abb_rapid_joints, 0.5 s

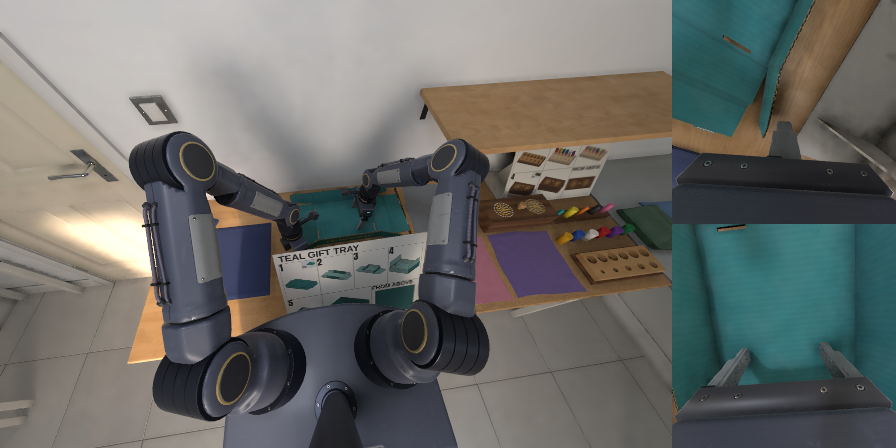R joints 14 67 12 76 -31 40 -76, 557 -169 17, 0 21 -98, 100 2 0, 100. L joints -12 59 0 105 -25 31 -29, 399 66 52, -15 -9 -99, -89 -41 17, 0. Torso joints 589. Base. Head -8 58. Camera 41 -10 809, 52 -7 -85, -14 -99 0
T_ROB_R: MoveAbsJ [13.7,67.0,12.1,76.4,-30.7,40.0,-75.7], vmax, fine, tool0;
T_ROB_R: g_MoveTo 100.2;
T_ROB_L: MoveAbsJ [-12.3,58.5,-0.4,104.6,-24.7,30.9,-28.7], vmax, fine, tool0;
T_ROB_L: g_MoveTo 0.0;
Set_torso [589.4];
Set_base [0.0,0.0,0.0];
Set_head [-7.9,57.9];

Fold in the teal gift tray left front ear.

T_ROB_R: MoveAbsJ [13.9,67.7,12.1,76.1,-30.8,39.5,-75.8], vmax, fine, tool0;
T_ROB_R: g_MoveTo 100.1;
T_ROB_L: MoveAbsJ [-7.5,63.3,2.4,87.8,-23.5,42.2,-35.6], vmax, fine, tool0;
Set_head [-8.0,57.9];
